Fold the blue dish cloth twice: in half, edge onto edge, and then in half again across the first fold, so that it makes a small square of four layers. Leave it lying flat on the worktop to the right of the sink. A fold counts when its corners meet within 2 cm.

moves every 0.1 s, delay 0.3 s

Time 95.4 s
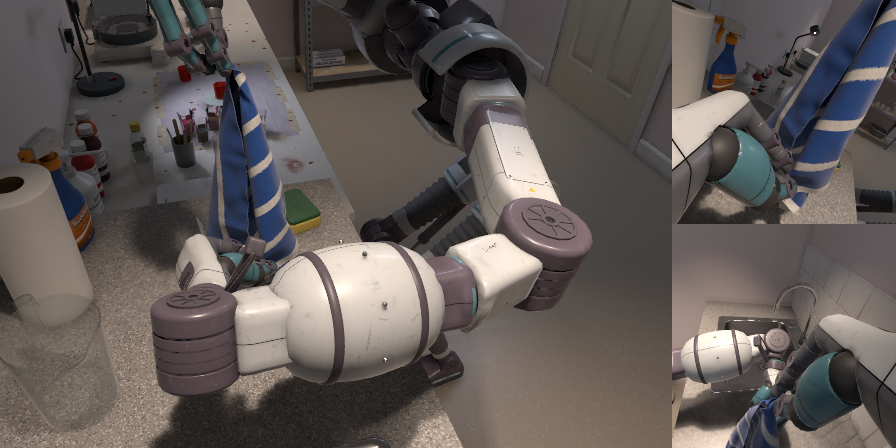C540 R470568408532594485479492403000t520551652i531565655m507558651e462564547 L477636394551557564579500438000t521455654i530436655m506439655e569624386

Lt503473490i498520492m501508496
Lt505464485i498526489m501511494
hold
hold
hold
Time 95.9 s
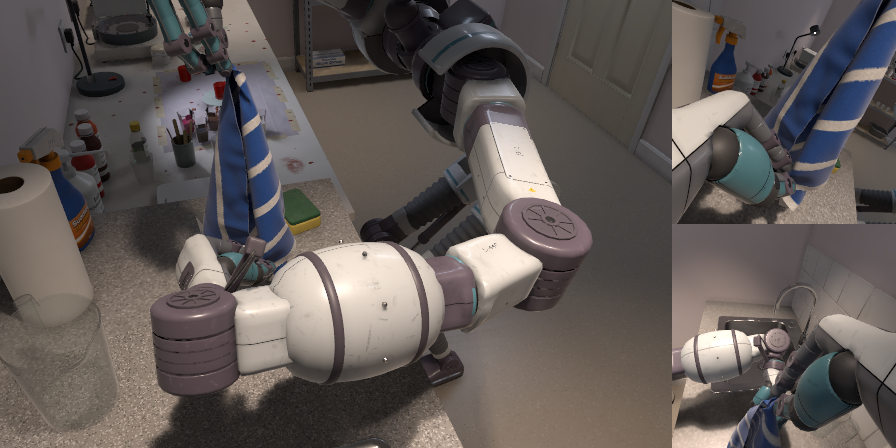C540 R470568408532594485479492403000t520551652i531565655m507558651e462564547 L477636394551557564579500438000t518453654i526435655m506442654e569624386

hold
hold
Lm501506496
hold
hold
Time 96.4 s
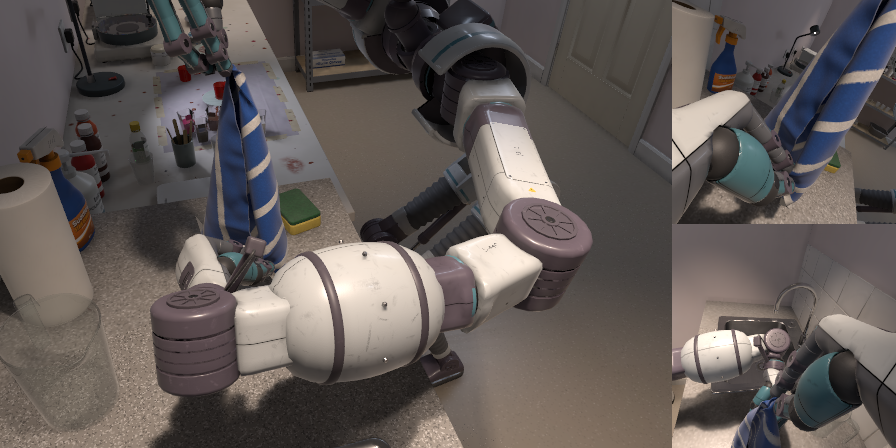C540 R470568408532594485479492403000t520551652i531565655m507558651e462564547 L477636394551557564579500438000t519452654i530437655m506444653e569624386

hold
R501500501500502500500 L502497496498498501500
R502500502501504501500 L505493491496496501500
R504499503502506502500 L509487485494494502500
R506500503502507502500 L511484481492493502500
R507501503502508502500 L512482478491492502500
R506501504502509502500 L512481478491492502500
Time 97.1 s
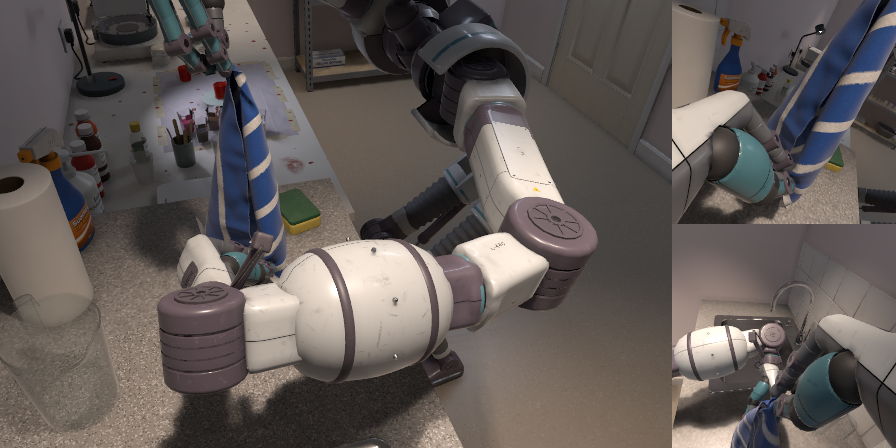C540 R471568408530594485476493403000t520551652i531565655m507558651e462563548 L478634392548560564581498441000t519452654i530437655m506444652e570624386

R505502504502509502500 L512480477491492503500
R505502504502509502500 L511479477491492503500
R505503503502508502500 L511478477492491502500
R506503503502508503500 L511477478492491502500
R505505503502509503500 L511476478491492502500
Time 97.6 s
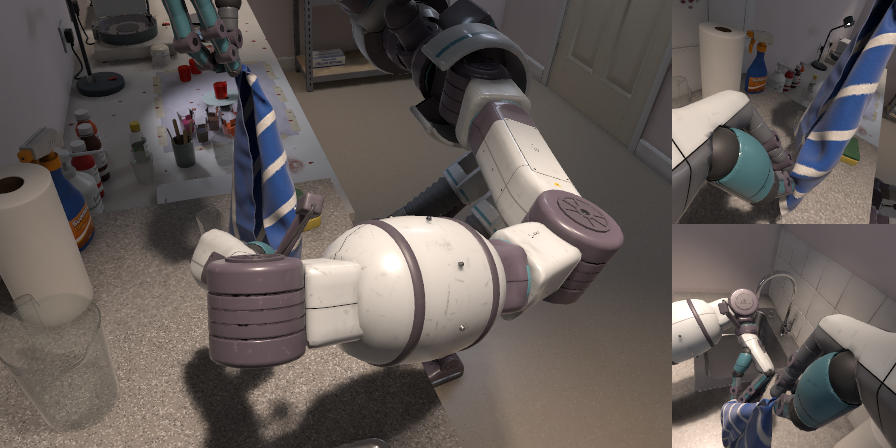C540 R473569410525596484461495408000t520551652i531565655m507558651e464556552 L484625380536571560589494454000t519452654i530437655m506444652e577621387

R506505504502509502500 L511475479491492502500
R505505504503508502500 L510474481491492502500
R505505503503508502500e509491501 L509474482491492502500
R506507503502509502500e507493500 L508474483491492502500
R506508503502509503500e507493500 L508474485491492502500
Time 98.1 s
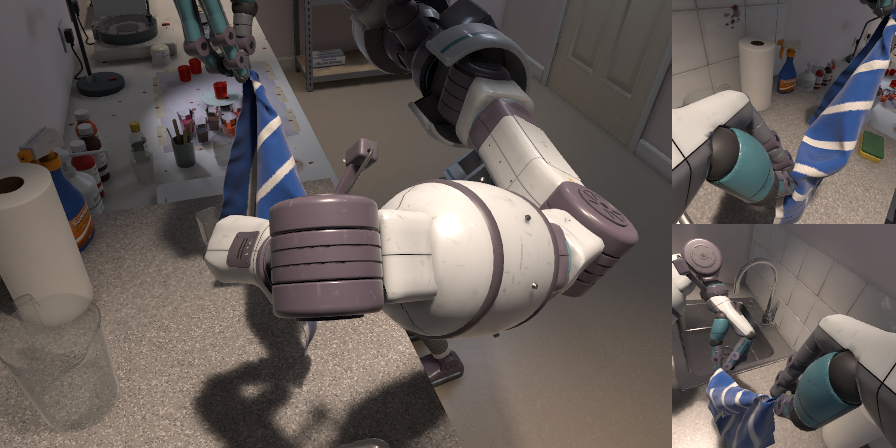C540 R476572412519597484448496415000t520551652i531565655m507558651e469549555 L489613368524581553595491470000t519452654i530437655m506444653e580618387

R506507504502508503500e506495498 L508474487491492502500
R506507503503508502500e505498496 L508474489491492502500
R505509503503509502500e503501495 L508476491491492502500
R505510503502509502500e503501495 L507478492491492502500
R505510503502509502500e503501495 L507479493491492502500
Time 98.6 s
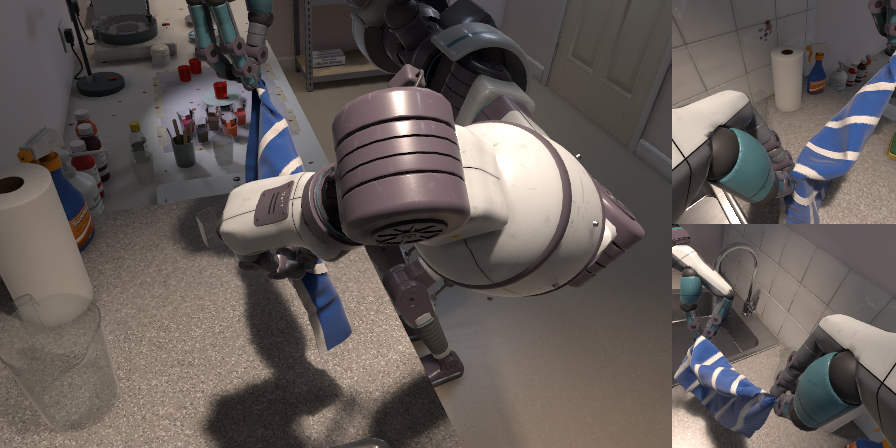C540 R478575414512598486435497424000t520551652i531565655m507558651e473545555 L493599359514589543599492486000t519452654i530437655m506444653e581614387

R505510503503508502500e504501494 L506480496491492502500
R506510503503508502500e504501493 L505482498491492502500
R505510503502508502500e504501494 L505485498492493502500
R504508502502506502500e504500495 L504489498493494501500
R503507501502504502500e503500496 L503493499495496501500
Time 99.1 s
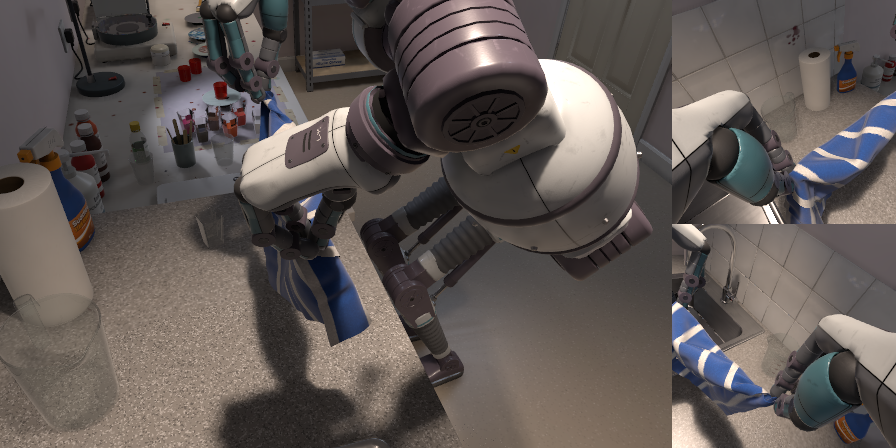C540 R481580416507599488424498435000t520551652i531565655m507558651e474546553 L496588355505595530600494502000t519452654i530437655m506444653e583612388

L501496500
hold
L500500500500499500500
hold
L500500500500500500500
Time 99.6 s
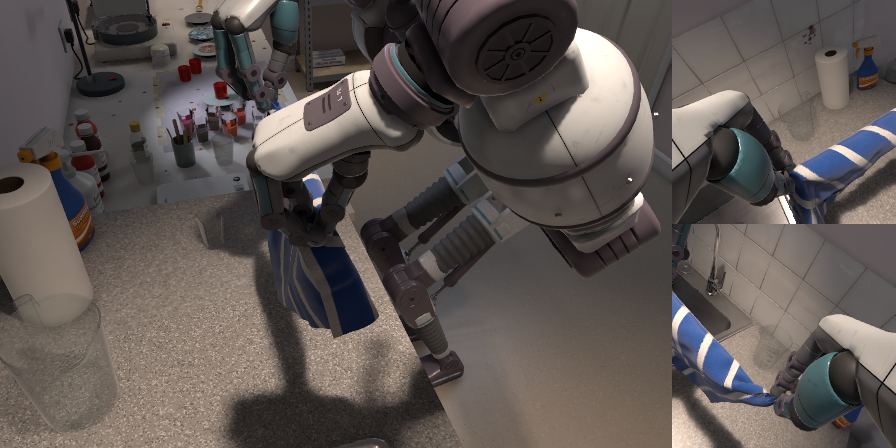C540 R482584416503599490419497441000t520551652i531565655m507558651e475546550 L498584354501598521599497510000t519452654i530437655m506444653e585611388

hold
R500500501
hold
R500500500
hold
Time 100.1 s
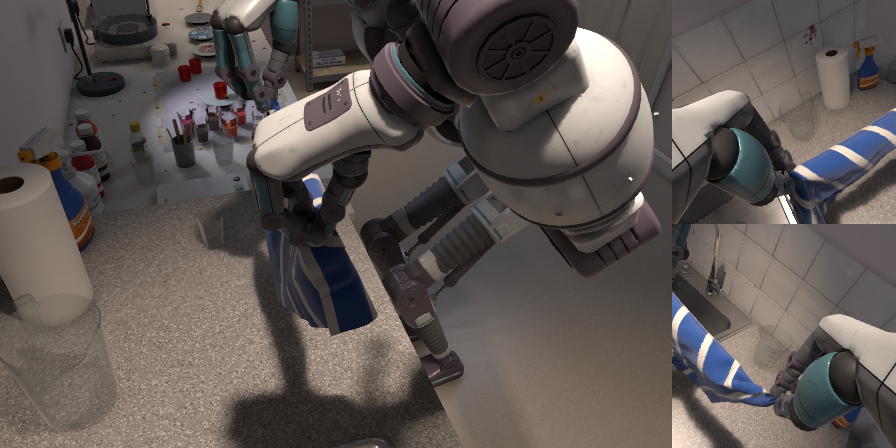C540 R482584417503599490419497441000t520551652i531565655m507558651e475546550 L498584354501598521599497510000t519452654i530437655m506444653e585611388

hold
hold
hold
hold
hold
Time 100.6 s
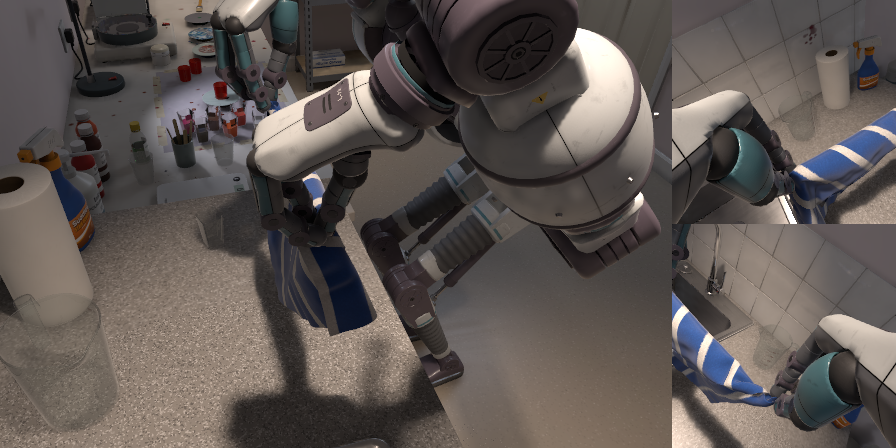C540 R482584417503599490419497441000t520551652i531565655m507558651e475546550 L498584354501598521599497510000t519452654i530437655m506444653e585611388

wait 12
Re494508498
Re487517494
R500502500e483523491
Re483525490
Re485526489
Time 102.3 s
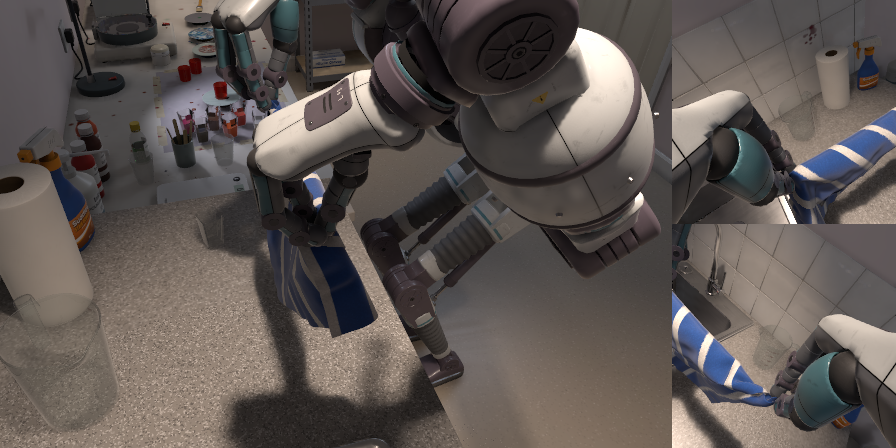C540 R482583417503599490419497441000t520551652i531565655m507558651e475547550 L498584354501598521599497510000t519452654i530437655m506444653e585611388

Re487526488
R500501499e488526487
Re491523488 L500503500
L499511501502500500500
R501499500 L498521501505500501500
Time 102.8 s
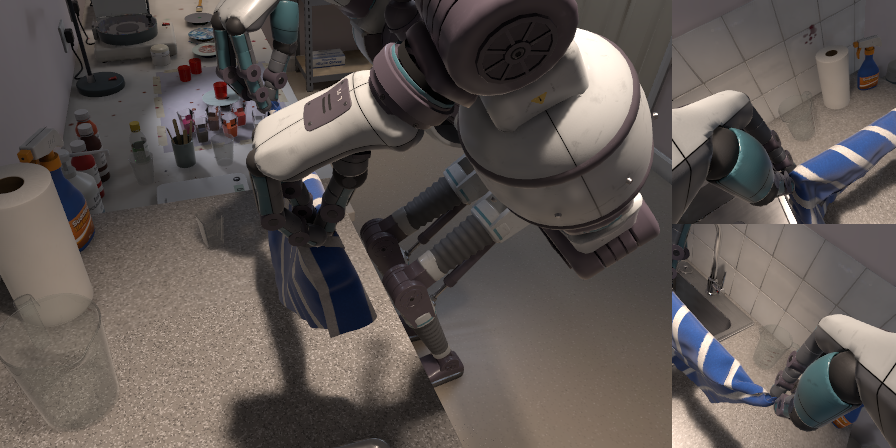C540 R482583417504599489419497441000t520551652i531565655m507559651e466560545 L498584354501598521599497510000t519452654i530437655m506444653e585611388

R501497499 L498532501508500502500
R501494497 L498540502510499502500
R499487493 L497544504511499502500
R498480490 L495543508512500502500
R498476489500501500500 L494541513512500502500
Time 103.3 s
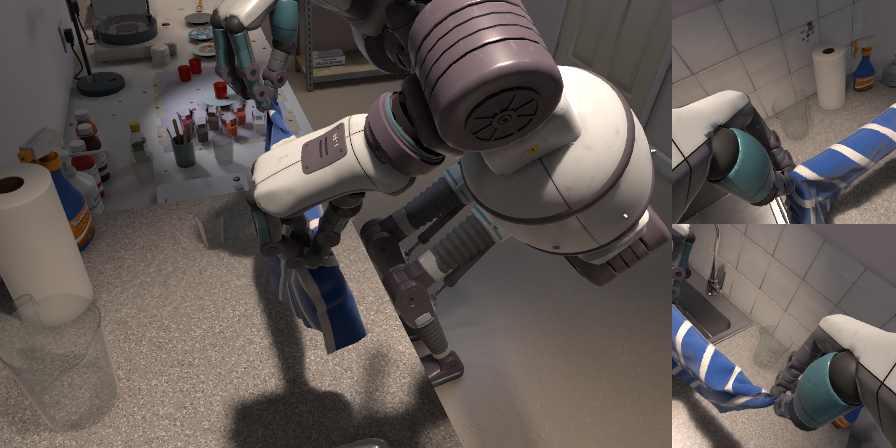C540 R482583416503599490419497441000t520551652i531565655m507559651e464565542 L497594355500596529599497510000t519452654i530437655m506444653e590615388

R499476489 L492538518511499502500
R499478490 L491535524511499502500
R498482491 L489532528511500502500
R498488493e509501490 L488529531511500502500e518509505
R499493496e503506492 L487526531511499502500e516509505
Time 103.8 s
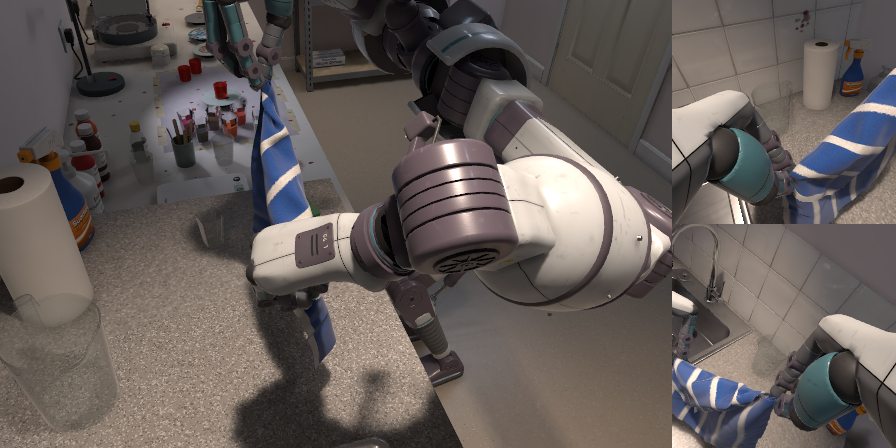C540 R481572411504599490419497442000t520551652i531565655m507559651e472561537 L493615362497588547599498510000t519452654i530437655m506444653e603622390

R500498498e499508494 L489523529510499502500e514507504
R500498499e500505495 L491522526509500502500
R500498499 L493516521507500502500
R500499499 L495511514506499501500
L497505507
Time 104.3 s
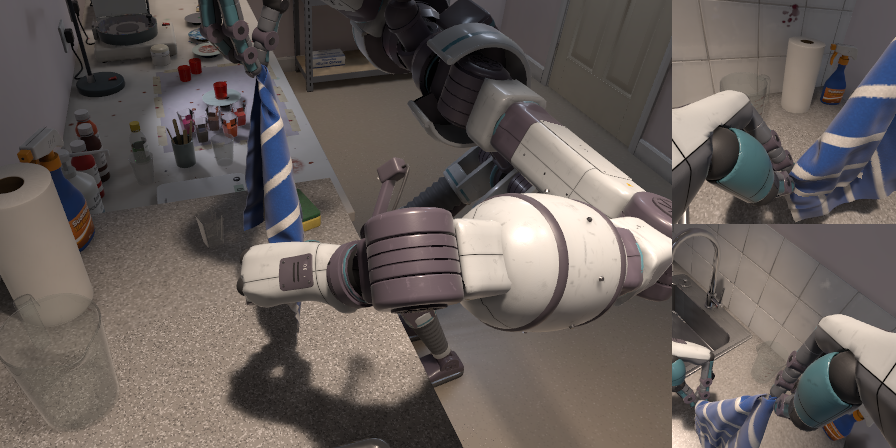C540 R481567408504599490419497442000t520551652i531565655m507559651e476562533 L487629378495579562599499510000t519452654i530437655m506444653e611626393

hold
hold
hold
Lt506469486i498522490m501505497
Lt504485493i499506496m500491501
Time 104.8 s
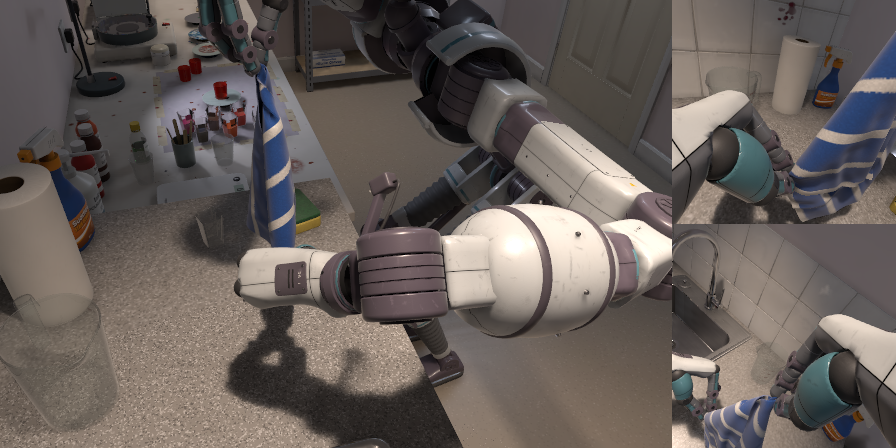C540 R481567408503599490419497442000t520551652i531565655m507559651e477562532 L486632384493574567599499511000t519452654i530437655m506444653e614626393

Lt503509499i500485500m499473504
Lt502520501i499476500m499473502
Lt503526501i499477500m500482500
Lt501518501i500483500m500488499
Lt500507500i500494500
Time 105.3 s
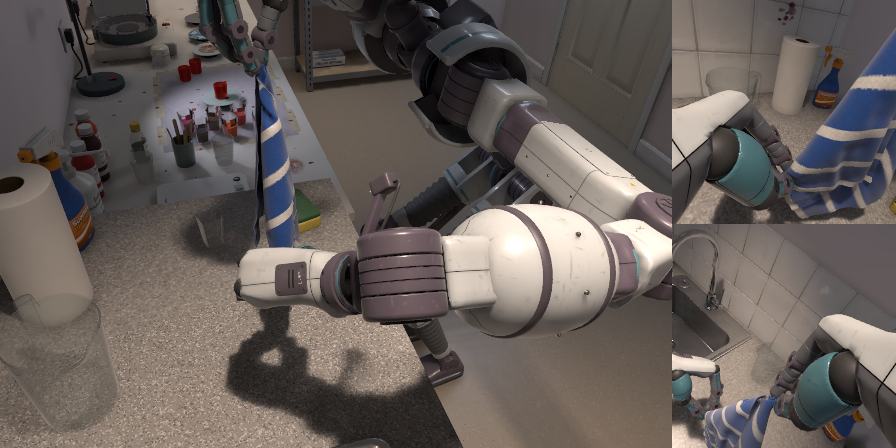C540 R481567408503599490419497442000t520551652i531565655m507559651e477562532 L486632384493574567599500511002t520452652i530431654m506428655e614627394

hold
Lt500499500
hold
hold
hold
